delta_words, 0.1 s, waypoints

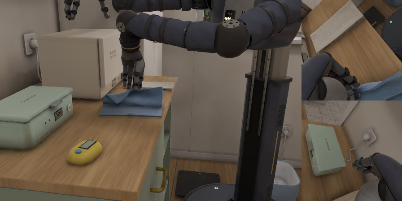R -191 38 939, 0 100 0, -82 0 -57, 96, tips 15 -12 123, 21 106 124, 4 106 125, -13 107 122, -28 104 102. L -46 274 937, -4 96 -28, -14 -28 -95, 0, tips 15 -36 125, 21 -51 126, 3 -49 126, -12 -47 122, -27 -49 109. Camera 329, 0 32 95, 100 0 0

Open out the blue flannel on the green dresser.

R right 0 L right 4 down 6 away 30 tipnear 4t501485495i499508497m501504498l500499500
